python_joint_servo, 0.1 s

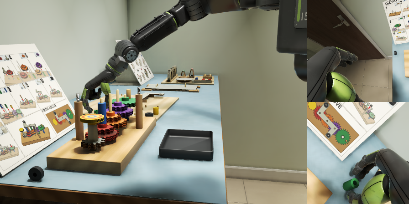R joints 86 81 -119 81 71 -23 35, 463 -574 863, 0 0 -100, 96 -29 0, 32, tips 15 23 124, 24 71 125, 6 71 125, -10 40 66, -22 40 58. L joints 107 6 -62 95 71 -116 80, 425 -45 1272, 0 0 -100, -100 0 0, 96, tips 15 12 123, 21 -106 124, 4 -106 125, -13 -107 122, -28 -104 102. Torso joints 473. Base. Camera 665 493 1108, -35 -91 -20, -93 36 0
right.servo_j([1.503, 1.407, -2.077, 1.405, 1.241, -0.404, 0.611])
right.gripper.move(0.032)
right.move_thumb(0.015, 0.023, 0.124)
right.move_index(0.024, 0.071, 0.125)
right.move_middle(0.006, 0.071, 0.125)
right.move_ring(-0.010, 0.040, 0.066)
right.move_little(-0.022, 0.040, 0.058)
left.servo_j([1.870, 0.097, -1.086, 1.665, 1.233, -2.025, 1.404])
left.gripper.move(0.096)
left.move_thumb(0.015, 0.012, 0.123)
left.move_index(0.021, -0.106, 0.124)
left.move_middle(0.004, -0.106, 0.125)
left.move_ring(-0.013, -0.107, 0.122)
left.move_little(-0.028, -0.104, 0.102)
torso.move(0.473)
base.move(0.000, 0.000, 0.000)

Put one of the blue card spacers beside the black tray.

right.servo_j([1.541, 1.437, -2.048, 1.404, 1.506, -0.430, 0.225])
right.gripper.move(0.033)
right.move_index(0.024, 0.071, 0.126)
right.move_ring(-0.010, 0.041, 0.066)
right.move_little(-0.021, 0.040, 0.059)
